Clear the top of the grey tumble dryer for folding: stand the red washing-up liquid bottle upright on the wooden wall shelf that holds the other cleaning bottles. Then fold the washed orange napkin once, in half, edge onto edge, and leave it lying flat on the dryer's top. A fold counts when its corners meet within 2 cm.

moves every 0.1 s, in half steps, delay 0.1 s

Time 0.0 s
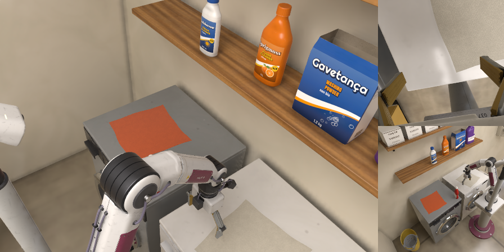C543 R522752399500600500559500419144

hold
R499494508503502497500
R497482522509502492500
R494466542515504486500
R490450560524506481500
R487440574531508477500
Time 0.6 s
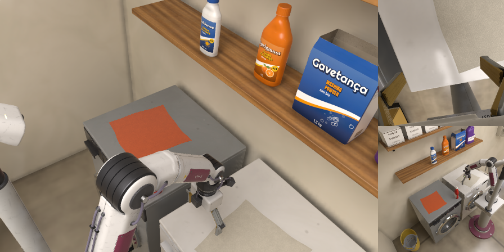C543 R521750402503600504558501418144

R483432579538508475500
R481432580541506474500
R479434579543504474500
R478438577542500476500
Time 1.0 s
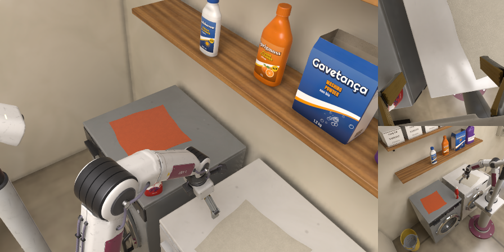C543 R519740415518596521555508417144

R475442574544498477500
R472446569544494477500
R469450565544492477500
R463454564544488477500
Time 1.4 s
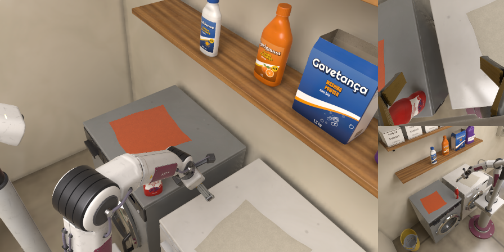C543 R515730427530585543557520420144

R458456562543486479500
R451458562543484479500
R445458561541484478500
R436458565541482478500
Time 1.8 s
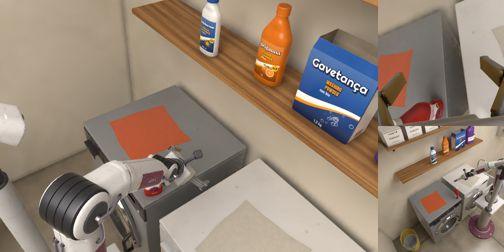C543 R510723437537568564565530431144

R427454566541482478500
R419446569541482478500
R411440573541484480500
R406436576537488483500
